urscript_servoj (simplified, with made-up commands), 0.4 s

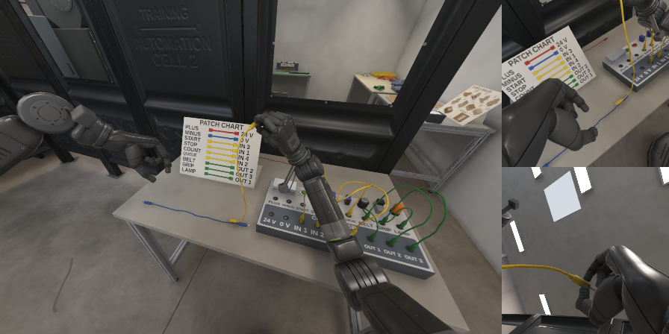R joints 44 8 -18 84 -31 48 49, 551 -9 1209, 55 78 30, -55 7 83, 0, tips 18 35 106, 19 55 108, 6 45 63, -10 43 56, -22 42 51. L joints 87 66 -61 102 106 -75 12, 456 249 1097, -19 -28 -94, -85 53 1, 17, tips 15 -25 124, 15 -69 126, 7 -44 74, -10 -41 66, -21 -39 59. Torso joints 281. Base. Head 0 34. Camera 106 2 1386, 79 0 -61, 0 -100 0
right: servoj([0.7726, 0.1388, -0.3121, 1.4719, -0.5367, 0.8394, 0.8593])
right: rq_move(254)
right: set_thumb([0.018, 0.035, 0.106])
right: set_index([0.019, 0.055, 0.108])
right: set_middle([0.006, 0.045, 0.063])
right: set_ring([-0.010, 0.043, 0.056])
right: set_little([-0.022, 0.042, 0.051])
left: servoj([1.5257, 1.1504, -1.0705, 1.7767, 1.8585, -1.3128, 0.2067])
left: rq_move(211)
left: set_thumb([0.015, -0.025, 0.124])
left: set_index([0.015, -0.069, 0.126])
left: set_middle([0.007, -0.044, 0.074])
left: set_ring([-0.010, -0.041, 0.066])
left: set_little([-0.021, -0.039, 0.059])
set_torso([0.281])
set_base([0.000, 0.000, 0.0000])
set_head([-0.0013, 0.6014])

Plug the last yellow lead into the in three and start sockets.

right: servoj([0.8519, 0.1424, -0.3465, 1.4642, -0.5148, 0.7789, 0.8744])
right: rq_move(255)
right: set_thumb([0.020, 0.050, 0.098])
right: set_index([0.022, 0.041, 0.099])
right: set_little([-0.021, 0.042, 0.052])
left: servoj([1.4094, 1.0203, -1.1367, 1.6657, 1.7777, -1.1812, 0.1026])
left: set_middle([0.006, -0.044, 0.074])
left: set_little([-0.021, -0.040, 0.059])
set_base([0.000, 0.000, 0.0004])
set_head([-0.0028, 0.6013])
